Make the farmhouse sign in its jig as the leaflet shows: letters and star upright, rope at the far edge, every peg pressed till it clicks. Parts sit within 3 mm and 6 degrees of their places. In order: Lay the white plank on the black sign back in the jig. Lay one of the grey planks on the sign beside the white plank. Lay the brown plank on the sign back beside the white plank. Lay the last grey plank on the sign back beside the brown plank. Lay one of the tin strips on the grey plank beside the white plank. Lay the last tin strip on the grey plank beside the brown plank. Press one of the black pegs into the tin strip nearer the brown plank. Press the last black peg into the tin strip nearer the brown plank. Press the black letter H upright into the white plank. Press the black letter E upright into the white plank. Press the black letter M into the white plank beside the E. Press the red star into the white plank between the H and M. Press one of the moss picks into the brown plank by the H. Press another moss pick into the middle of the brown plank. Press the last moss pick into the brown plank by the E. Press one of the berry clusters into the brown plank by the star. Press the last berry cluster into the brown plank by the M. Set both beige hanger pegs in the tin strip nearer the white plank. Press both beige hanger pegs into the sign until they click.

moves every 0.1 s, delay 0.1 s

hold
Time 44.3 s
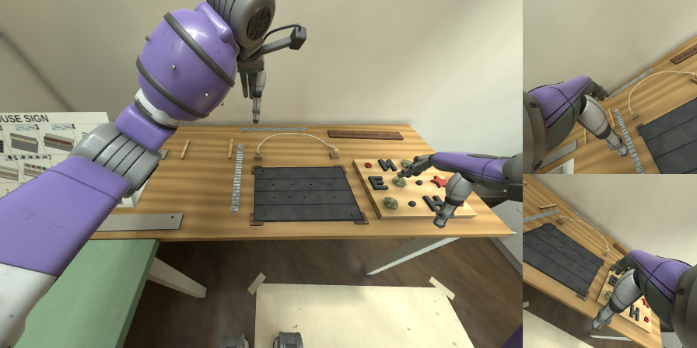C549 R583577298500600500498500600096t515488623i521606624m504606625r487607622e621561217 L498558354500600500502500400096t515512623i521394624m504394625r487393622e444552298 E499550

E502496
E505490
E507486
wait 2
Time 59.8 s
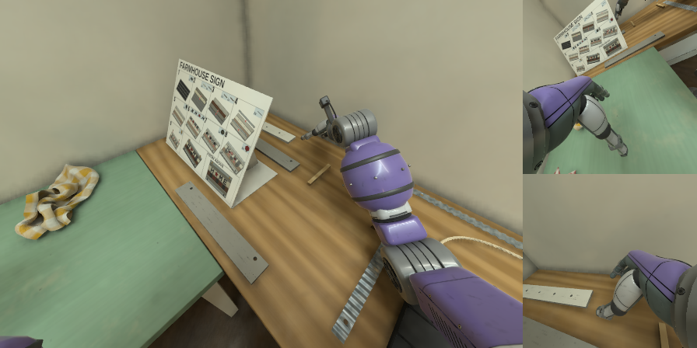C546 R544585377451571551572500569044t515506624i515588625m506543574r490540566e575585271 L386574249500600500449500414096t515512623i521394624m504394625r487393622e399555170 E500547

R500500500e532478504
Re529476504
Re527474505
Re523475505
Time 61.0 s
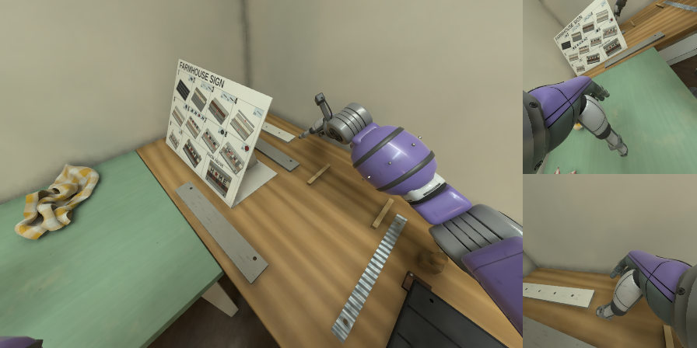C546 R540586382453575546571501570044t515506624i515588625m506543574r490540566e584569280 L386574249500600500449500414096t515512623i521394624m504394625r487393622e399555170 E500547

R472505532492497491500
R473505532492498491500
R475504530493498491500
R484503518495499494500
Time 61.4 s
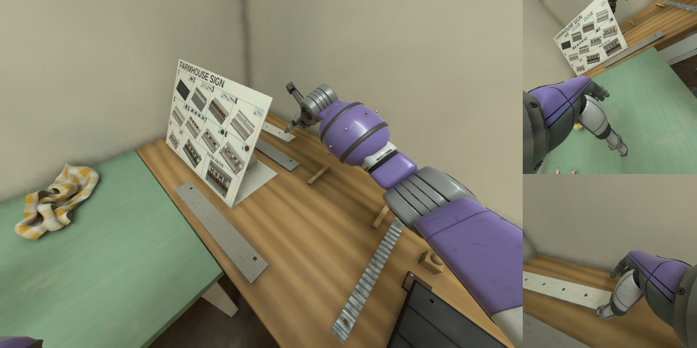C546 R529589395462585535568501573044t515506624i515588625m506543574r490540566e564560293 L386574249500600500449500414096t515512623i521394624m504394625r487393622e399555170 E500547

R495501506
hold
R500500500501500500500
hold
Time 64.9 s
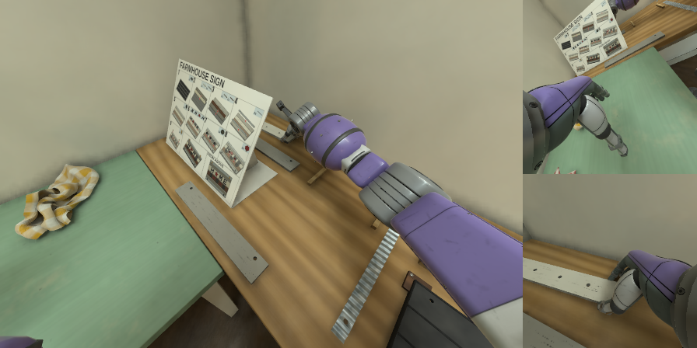C546 R529603397463587534568500573030t517515624i516576625m506544570r490541562e560562292 L386574249500600500449500414096t515512623i521394624m504394625r487393622e399555170 E500547

R507495495m501500497r500500497
R513497489
R517499486m500500497r500501497
R517500484
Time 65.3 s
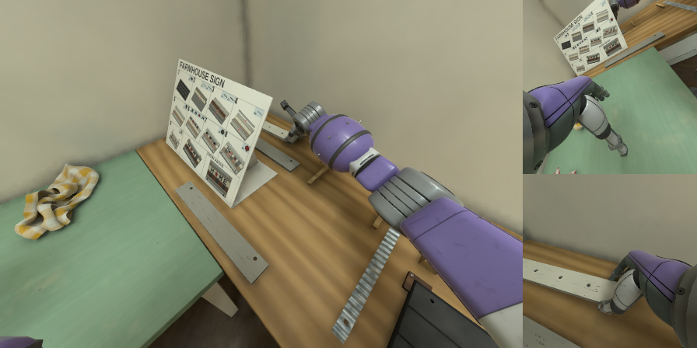C546 R533602393464587534568500573029t516515624i515576625m507544567r490541559e567565290 L386574249500600500449500414096t515512623i521394624m504394625r487393622e399555170 E500547

R517500483m500500497r500501498
R519500481
R524500476m500501498r500501498
R528500471e537506477 L500500500
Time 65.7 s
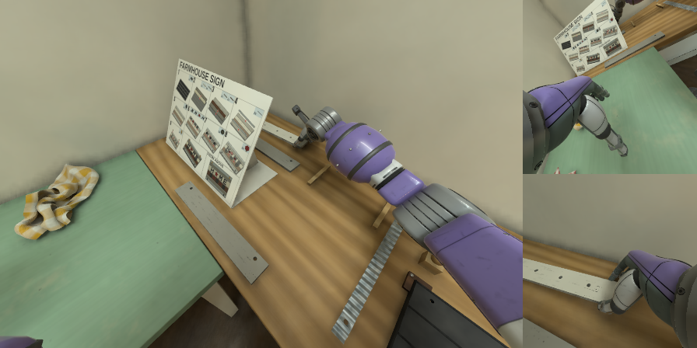C546 R541602384464587534568500573030t516515624i515576625m507544564r490542556e578569283 L386574249500600500449500414096t515512623i521394624m504394625r487393622e399555170 E500547

R533501466500501500500e542504473
R535500464e542502469
R536500462e541500466
R537499463499501500500e539495465
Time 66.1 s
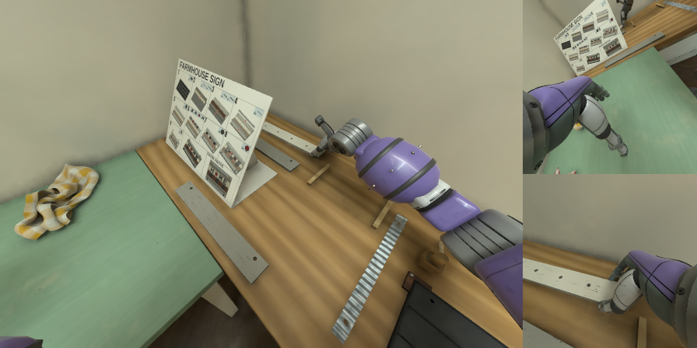C546 R556602369464586535569499572030t516515624i515576625m506545563r490543555e596570270 L386574249500600500449500414096t515512623i521394624m504394625r487393622e399555170 E500547

R538501462e538492463
R537501463500501500500e536488462
R537501462500501501500t501518493i502486495r500501500
R537500462t501516494
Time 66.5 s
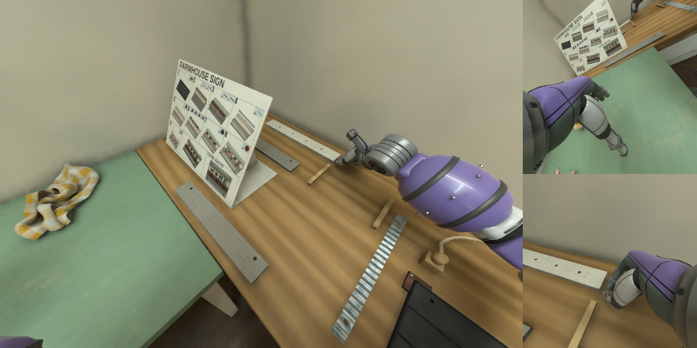C546 R571602353465586536571499571000t517540619i518550619m506545563r490543555e611565254 L386574249500600500449500414096t515512623i521394624m504394625r487393622e399555170 E500547

R537500462499501500500t497490505i497513506m500499511r500497511
R537500462t498493505i498510506
R535500464t498496503i498508504
R534500465500501500500t500503501i500499501
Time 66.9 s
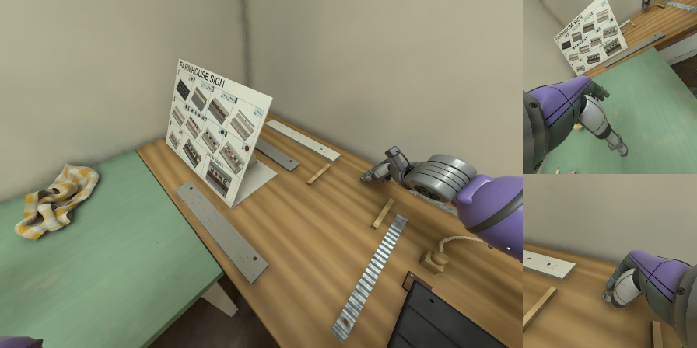C546 R587602337465587536571500570003t515534624i516560625m506543573r490540566e623551237 L386574249500600500449500414096t515512623i521394624m504394625r487393622e399555170 E500547

R529500469t500505500i501495500
R523501476t500505500
R514504486t500504500i501495500
R505506495t500504500i500495500
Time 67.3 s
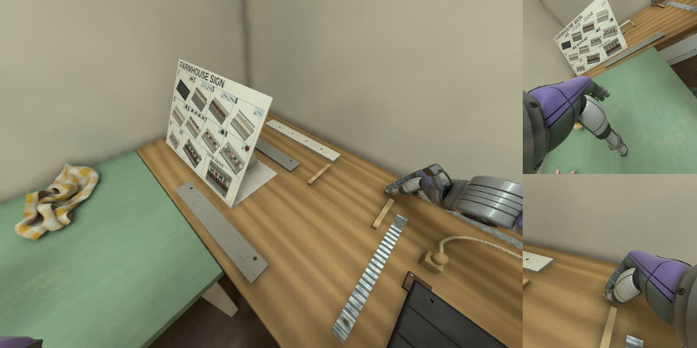C546 R597602327465586537572499569000t515540624i517555626m506544574r490540566e627535228 L386574249500600500449500414096t515512623i521394624m504394625r487393622e399555170 E500547

Rt500503499i500494499
R500502500t501516494i503482493m500500498r500501498
Rt503529487i506471485m500500497r500500497
Rt504533483i507468481m500500497
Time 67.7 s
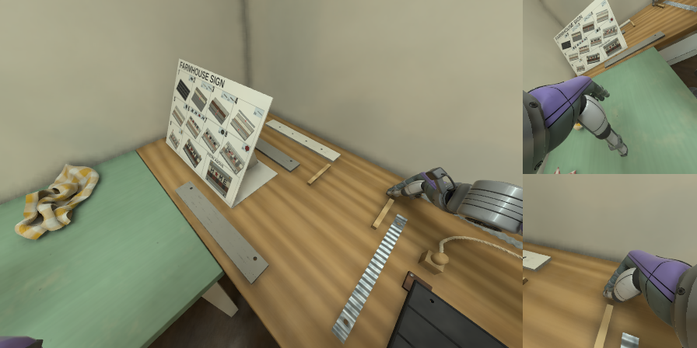C546 R597603327465586536572500570000t516542624i517551625m506544572r490540564e627536228 L386574249500600500449500414096t515512623i521394624m504394625r487393622e399555170 E500547

Ri506469482m500500497r500500498
Rt502517492i503483491m500500499
Rt500486501i499513501m500500502r500500502
Rt500466501i498531501m500500504r500500503
Rt500466502i498529501m500500504
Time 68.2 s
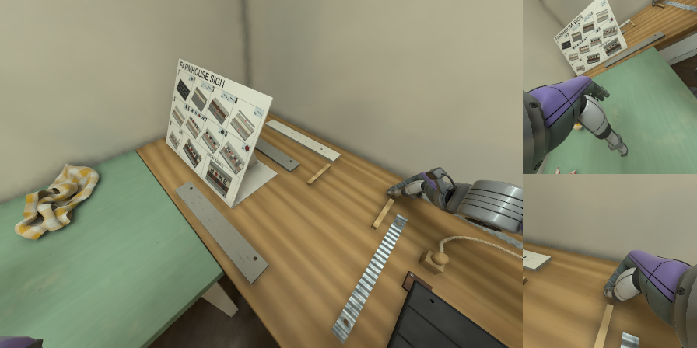C546 R597603327465586536572500569000t516539623i517557625m506543571r490540564e627536228 L386574249500600500449500414096t515512623i521394624m504394625r487393622e399555170 E500547

R500502500t498468499i498528499
Rt497479497i499519497
Rt497485497i499514498
R500500499i500508498
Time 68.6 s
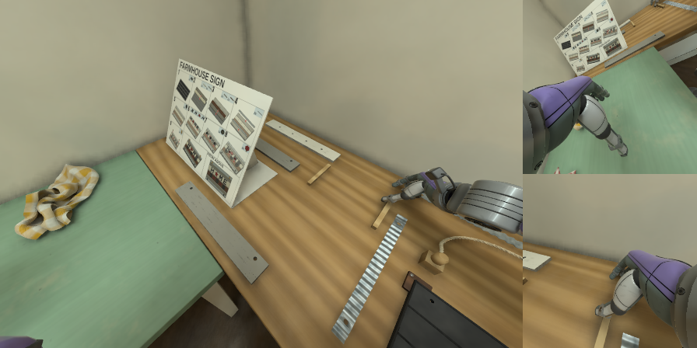C546 R597603327465586536572500569050t518502624i515591625m506544574r490540566e627536228 L386574249500600500449500414096t515512623i521394624m504394625r487393622e399555170 E500547

R500495499t496496499i500499500
R500488500500500500500t496500499i500494501
R500482500t496503500i500493502
R500479500t499506501
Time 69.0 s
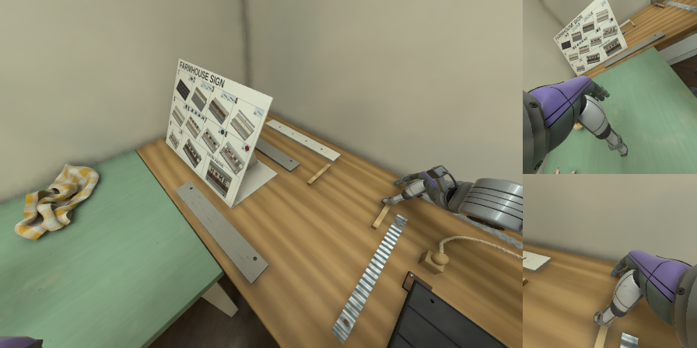C546 R597600327465587536572500569055t514497622i515591625m506544574r490540566e627533228 L386574249500600500449500414096t515512623i521394624m504394625r487393622e399555170 E500547

R500476500t501507502
R500474500t502506502i500499500
R500474500t501504501
R500478500
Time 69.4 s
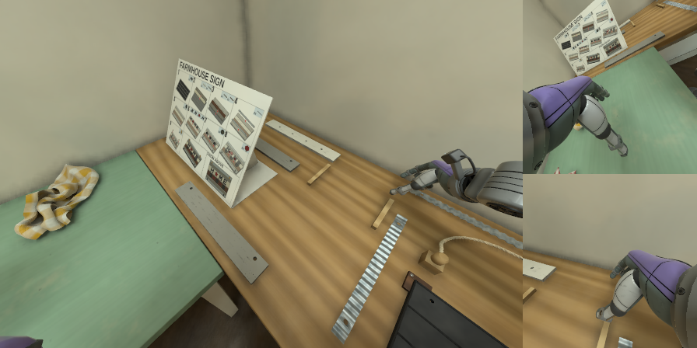C546 R597590327466587536572500569046t515505624i515587626m506544574r490540566e627527226 L386574249500600500449500414096t515512623i521394624m504394625r487393622e399555170 E500547

R500486501
R500495500
hold
hold
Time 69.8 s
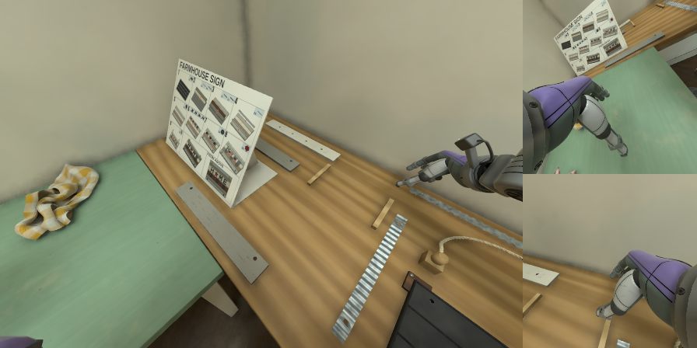C546 R597585327465587536572500569044t515506624i515587626m506544574r490540566e627525226 L386574249500600500449500414096t515512623i521394624m504394625r487393622e399555170 E500547

hold
R501501501 L500501500
Re500503500 Le501497499
R500501500e500501501 Le502495498
Re500498501 Le503493498
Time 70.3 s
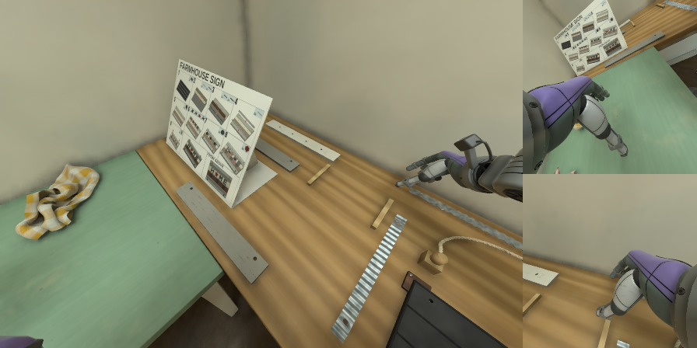C546 R597587327465586536572500569044t515506624i515587626m506544574r490540566e627526226 L386575250500600500449500414096t515512623i521394624m504394625r487393622e399556170 E500547

Re500497502 Le504492498
Re500496502 L500501500e504490497
R500502500e500496502 Le504490497
Re499496502 Le504490498
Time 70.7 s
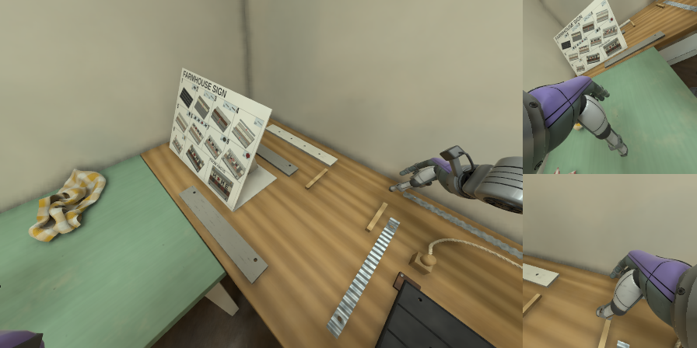C546 R597594329465586536572500569044t515506624i515587626m506544574r490540566e627532228 L386583251500600500449500414096t515512623i521394624m504394625r487393622e401559171 E500547

Re499495502 Le504489498
Re499496501 Le504489498
Re498495501 Le504488498
R500501499e498495501 Le504489498
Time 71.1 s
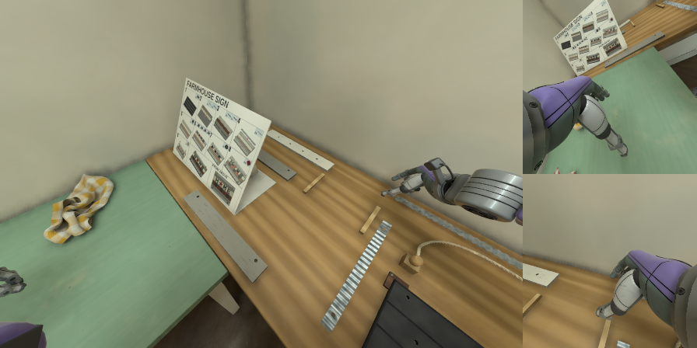C546 R597603331465586536572500569044t515506624i515587626m506544574r490540566e626539231 L386592254500600500449500414096t515512623i521394624m504394625r487393622e403563172 E500547

Re498496501 L500499500e503490498
R500500500e498497500 Le502492499
Re498497500 Le502494499
L500499500
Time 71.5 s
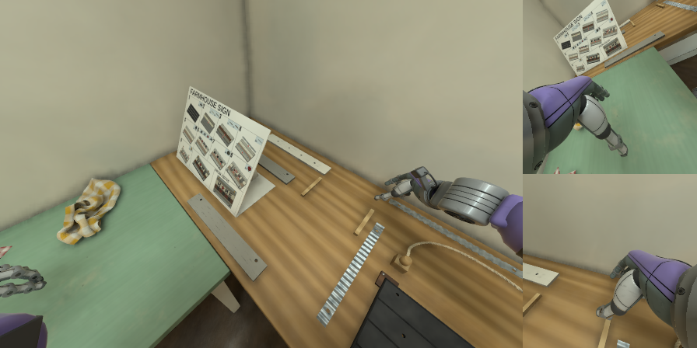C546 R597610333465586536572500569044t515506624i515587626m506544574r490540566e625544234 L386599256500600500449500414096t515512623i521394624m504394625r487393622e404567174 E500547

hold
hold
hold
hold
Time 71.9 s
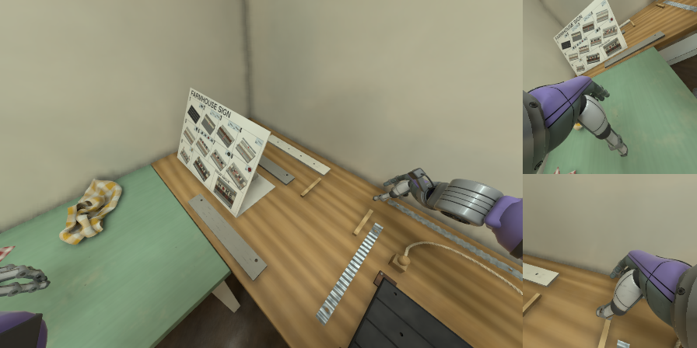C546 R597610333465587536572500569044t515506624i515587626m506544574r490540566e625545234 L386599256500600500449500414096t515512623i521394624m504394625r487393622e404567174 E500547

R500499500
hold
Rt508506501i501507499m500500503r500500501
Rt539526497i503522495m499506524r500499513
Rt555551482i507542484m497543550r498517543
Rt543569463i508541479m493596532r494566550
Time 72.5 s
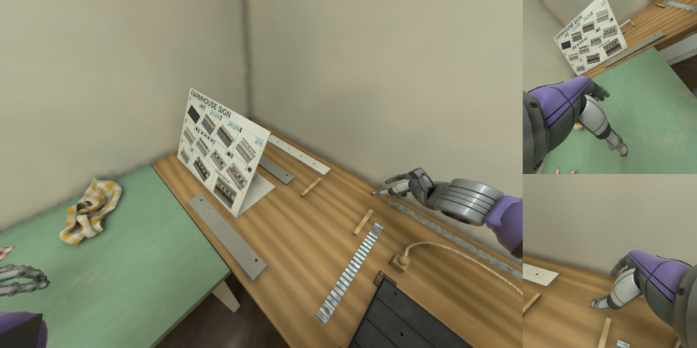C546 R597610333465587536572500569037t554530622i518612620m504552605r490540585e625545234 L386599256500600500449500414096t515512623i521394624m504394625r487393622e404567174 E500547

Rt505572454i508529480m496596502r493596520
Rt486548467i505515487m504559481r495580490
Rt488520487i503506494r499539481
Rt493504499i501498501m503503497r500514489
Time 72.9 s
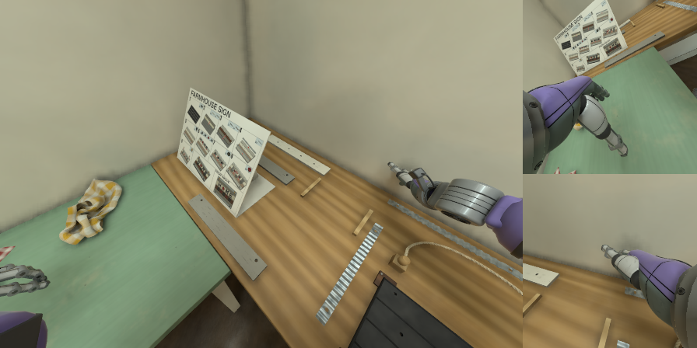C546 R597610333465586536572500569030t562600576i526642599m503647609r483638604e625544234 L386599256500600500449500414096t515512623i521394624m504394625r487393622e404567174 E500547

Rt496494508i502489510m501467517r501487509
Rt488488514i502480516m501413507r504432517
Rt479483515i502477516m501399464r507400484
Rt475486510m501433441r506422447
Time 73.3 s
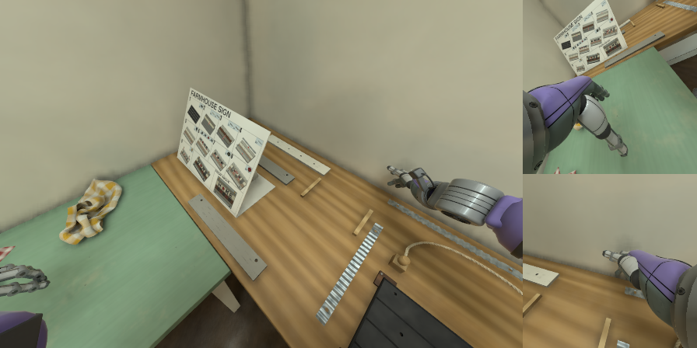C546 R597610333465587536572500569000t550589594i529622615m505559613r487570616e625544234 L386599256500600500449500414096t515512623i521394624m504394625r487393622e404567174 E500547

Rt484490501i501491505m501481453r503468443
Rt495493499i500493503
Rt499498499i500495502m500501494
R499500501t500498500m500501497
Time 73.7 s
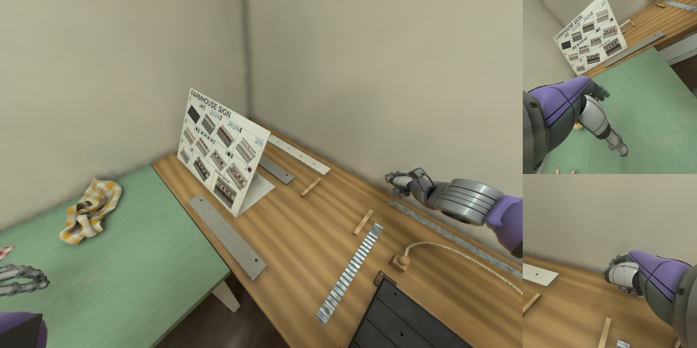C546 R597610333465587536572500569000t533580594i529610621m506540566r490538560e625544234 L386599256500600500449500414096t515512623i521394624m504394625r487393622e404567174 E500547

R491501507498498498500t500498500
R481501515496496494500
R471503524495495491500t499499500
R464504529495493489500
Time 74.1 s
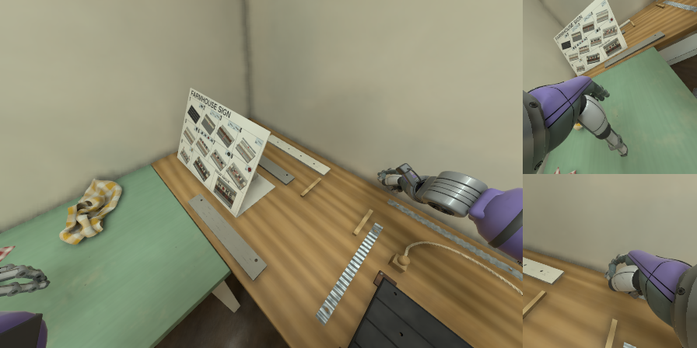C546 R590611339470590531569498573000t533578594i529610621m506541564r490538559e622554240 L386599256500600500449500414096t515512623i521394624m504394625r487393622e404567174 E500547

R460504532494492488500
R458503533494492487500e467528547
R458503533495492487500e464520547
R457504533496492486500e460516546
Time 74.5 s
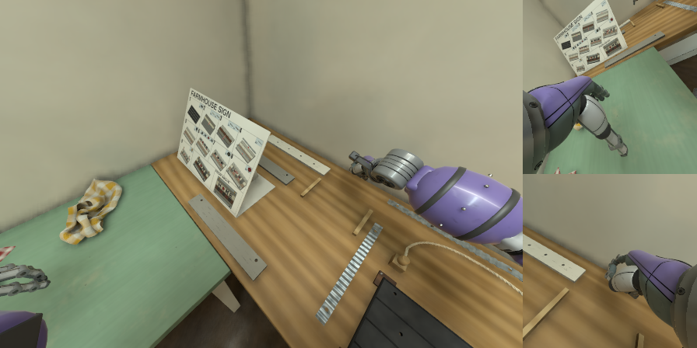C546 R573613353484597520558493581000t532578594i529610621m506540564r490538559e608567260 L386599256500600500449500414096t515512623i521394624m504394625r487393622e404567174 E500547

R459505531496492486500e459512543
R459503531497492487500e458506540
R464503527497493489500
R471503522498495490500
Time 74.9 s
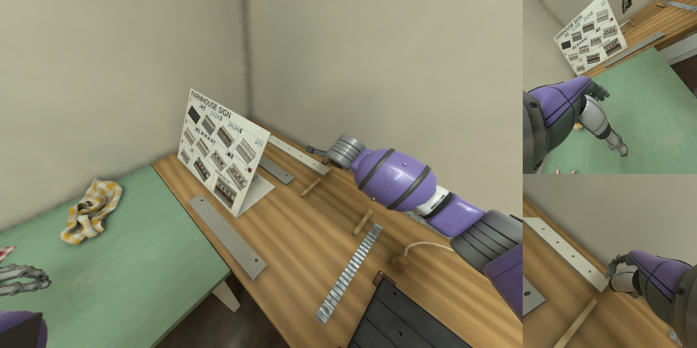C546 R557616365501599513547488587000t532578594i529610621m506540564r490538559e591570277 L386600256500600500449500414096t515512623i521394624m504394625r487393622e404567174 E500547

R483502513499497494500
R494500505
hold
hold
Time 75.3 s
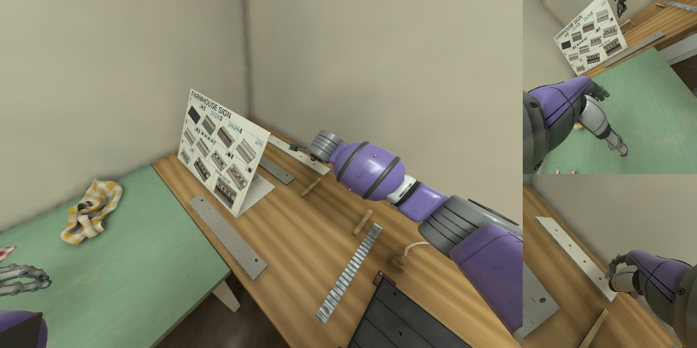C546 R553616369506599512544487589000t532578594i529610621m506540564r490538559e586570281 L386600256500600500449500414096t515512623i521394624m504394625r487393622e404567174 E500547

R500511499
R501522498
R502527498501500500500
R502524499
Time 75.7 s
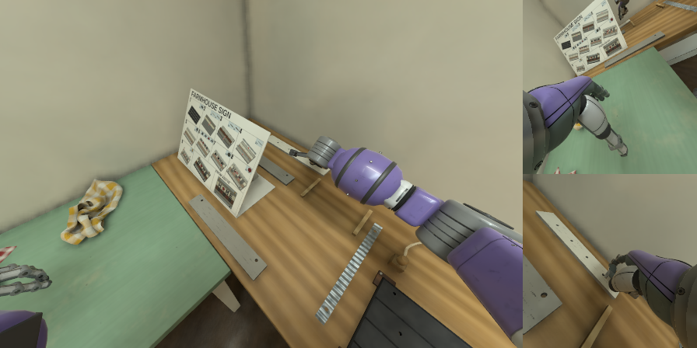C546 R553623369506599512544486589000t532578594i529610621m506541564r490538559e585573279 L386600256500600500449500414096t515512623i521394624m504394625r487393622e404567174 E500547

R501521499
R501515500
R500513500
R500510500
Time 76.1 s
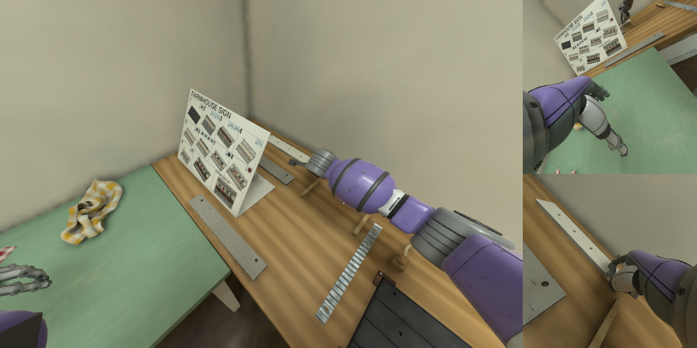C546 R554631368506599513544486589000t532578594i529610621m506541564r490538559e583576278 L386600256500600500449500414096t515512623i521394624m504394625r487393622e404567174 E500547

R500506499
R501505498
R506504495e508498498
R511504489e514497494
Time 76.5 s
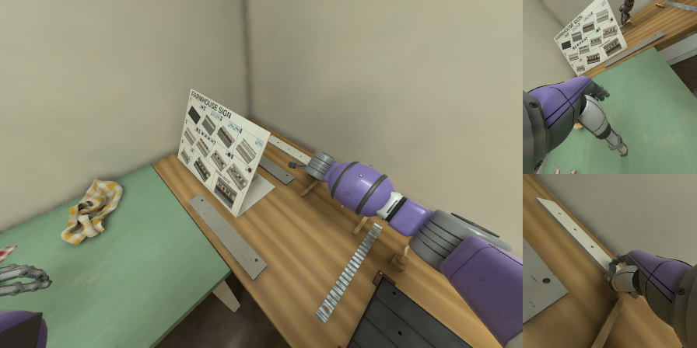C546 R554631368506599514544484589000t532578594i530613620m506541564r490538559e584576277 L386600256500600500449500414096t515512623i521394624m504394625r487393622e404567174 E500547

R514503486498500500500i498497502e516498490
R514502485
R514502485i497495503
R515503485i497494503
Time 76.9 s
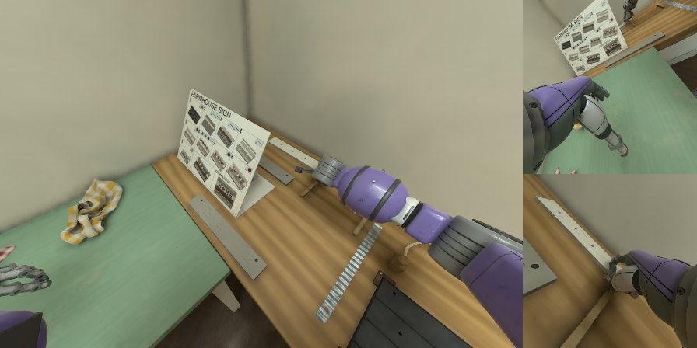C546 R560631362506599514543485589000t532578594i530614620m506541564r490538559e591576273 L386600256500600500449500414096t515512623i521394624m504394625r487393622e404567174 E500547

R517503482
R520503479
R524503475
R526503473i498494502
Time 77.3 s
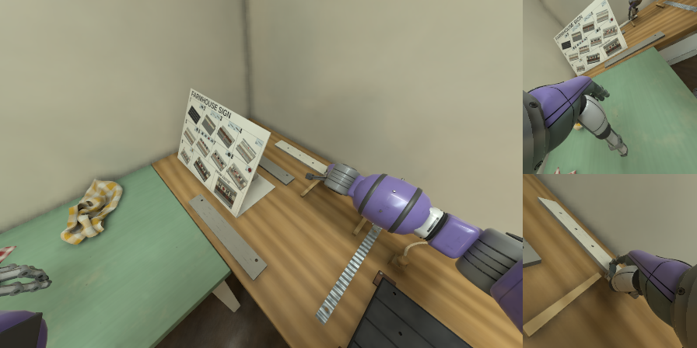C546 R567631354506599514543484589000t532578594i529614620m506541564r490538559e599574265 L386600256500600500449500414096t515512623i521394624m504394625r487393622e404567174 E500547

R524503475
R521503478i498494502
R519503480i498492503
R517502483i497491503
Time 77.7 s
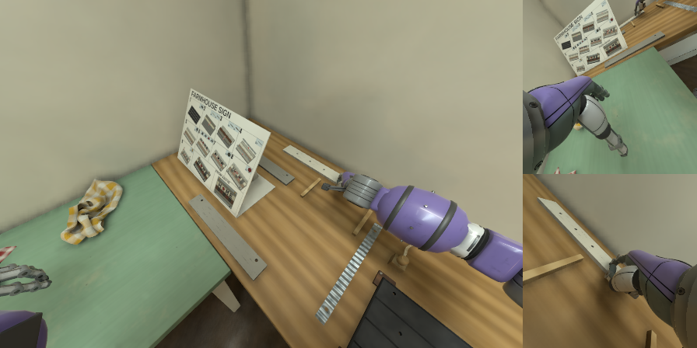C546 R576631345506599514543484589000t532578594i529612621m506541564r490538559e608571257 L386600256500600500449500414096t515512623i521394624m504394625r487393622e404567174 E500547

R511497489i497491503e511489493
R505491494i498491502
R501483498
R500477500i501502500
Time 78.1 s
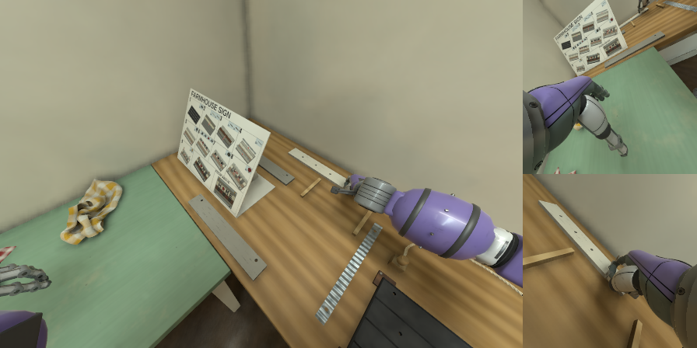C546 R579627342506599513544485589000t532578594i527603623m506541564r490538559e611567255 L386599256500600500449500414096t515512623i521394624m504394625r487393622e404567174 E500547

R500470500i502505499
R500468500i502506498
R500480500
hold
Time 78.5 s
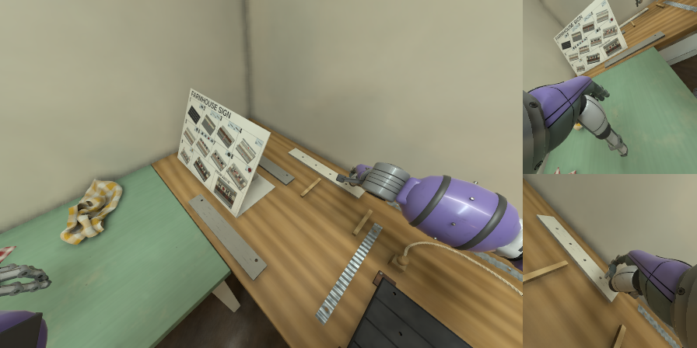C546 R579616342506599513544486589000t532578594i529609621m506541564r490538559e613563255 L386599256500600500449500414096t515512623i521394624m504394625r487393622e404567174 E500547

Ri500501500
hold
R500500500
Rt500493508i499499501m500499504
Rt497474523i497498502m499499522r500500501
Rt490438532i496496503m500526553r500501503
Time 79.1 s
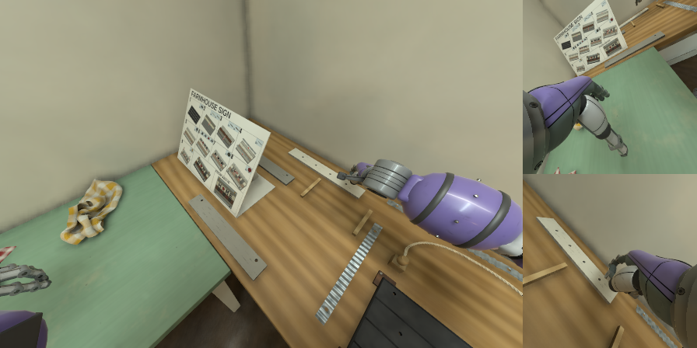C546 R579616342506599513544486589000t532574599i528610622m506539567r490538559e613563255 L386599256500600500449500414096t515512623i521394624m504394625r487393622e404567174 E500547

Rt488429522i496494503m501559555r500502506
Rt487444506i497497501m501557534r500502506
Rt491470497
Rt495482495m500518499
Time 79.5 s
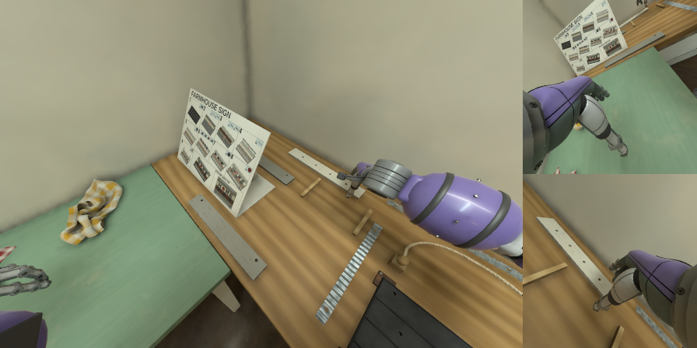C546 R579616342506599513544486589083t519501626i524604625m506593626r490540565e613563255 L386599256500600500449500414096t515512623i521394624m504394625r487393622e404567174 E500547

Rt498490497
hold
R497499507500502500500t499508501i501497500m500492500
R492497521498506501500t499515501i501491500m500488500
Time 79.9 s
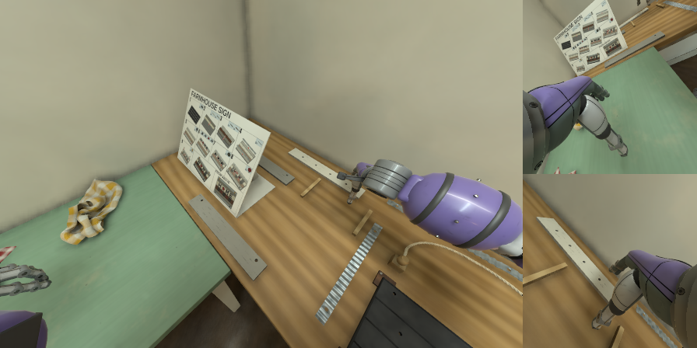C546 R579616342506599513544486589096t515488623i523601626m506606625r490540566e612564256 L386599256500600500449500414096t515512623i521394624m504394625r487393622e404567174 E500547

R487495535497511502500t500516501m500488500
R484494544497514502500t500505500i500495498m500490500e462508545
R482493549497515502500t500504500i500495499m500495500
R481492550496516502500i500496500m500496500
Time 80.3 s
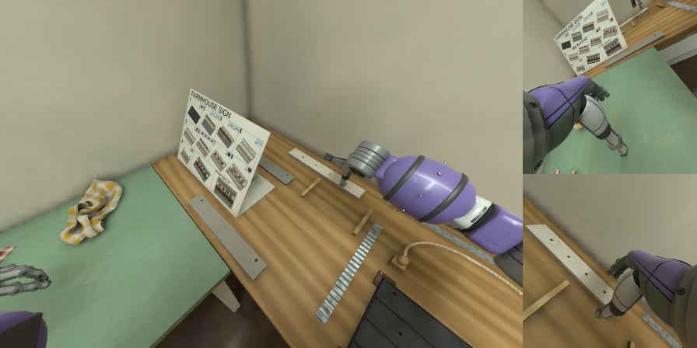C546 R573614357505600508558491581073t515503624i524591625m506590625r490540566e597567273 L386599256500600500449500414096t515512623i521394624m504394625r487393622e404567174 E500547

R482493546497515503500t500505500i500499500m500499500
R485493540498512502500t500510500i500498500m500496500r500500498
R491495526499508501500t500500501i500499500m500499500r501500500
R495497512t500497500
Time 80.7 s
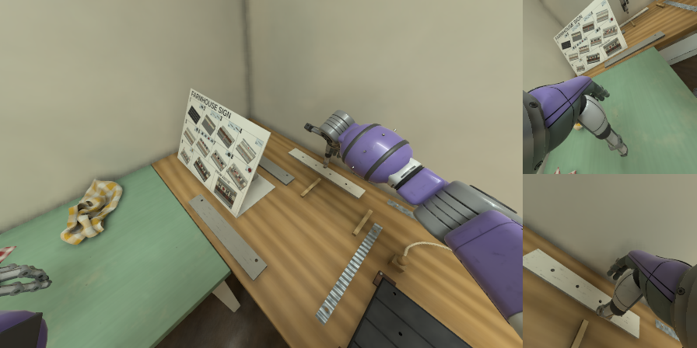C546 R566611375502600501573498568061t515511624i524588625m506587625r490540565e578564289 L386600256500600500449500414096t515512623i521394624m504394625r487393622e404567174 E500547

Rr500500501
hold
hold
R501512500
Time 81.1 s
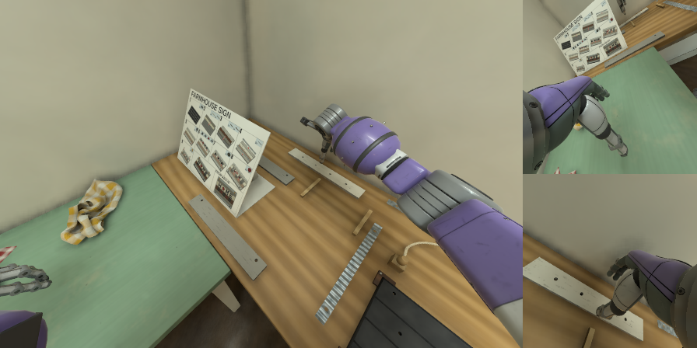C546 R565611377502600502574497567066t515506624i524588625m506587625r490540566e577564289 L386600256500600500449500414096t515512623i521394624m504394625r487393622e404567174 E500547

R501524500500501500500
R501531500
R500529501
R500524500
